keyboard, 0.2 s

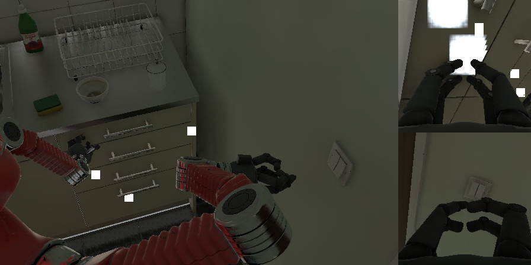R 219 833 633, 99 14 6, -11 34 93, 0, tips 0 0 147, 18 11 109, -18 11 108, -18 -11 108. L -469 1313 1167, -17 37 91, 48 84 -25, 14, tips 18 19 151, 18 -11 149, -18 -12 149, -18 12 150. Camera 1329, 0 73 68, 100 0 0

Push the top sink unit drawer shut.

L> d10 r2 s28 z112 thumb 0 14 -4 index 0 -20 -6 middle 0 -19 -5 ring 0 18 -5
